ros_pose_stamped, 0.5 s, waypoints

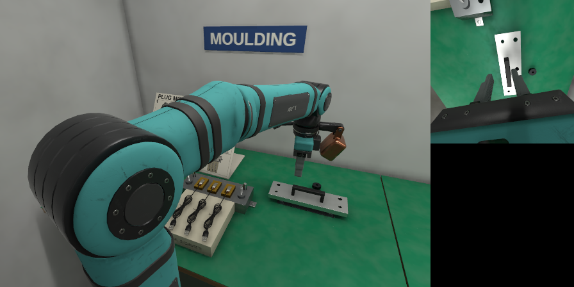R 489 -314 949, 0 0 -100, 97 -25 0, 40. Base. Camera -141 -118 1382, 87 8 -48, 8 -100 -3
pose: {position: {x: 0.4892, y: -0.3143, z: 0.9494}, orientation: {x: -0.789, y: -0.614, z: -0.003, w: 0.001}}
gripper: {position: 0.0397}
base: {forward: 0.0000, left: 0.0000, turn_left: 0.000}

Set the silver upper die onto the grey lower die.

pose: {position: {x: 0.4898, y: -0.3573, z: 0.8739}, orientation: {x: -0.815, y: -0.579, z: 0.000, w: -0.001}}
base: {forward: 0.0001, left: 0.0000, turn_left: 0.000}
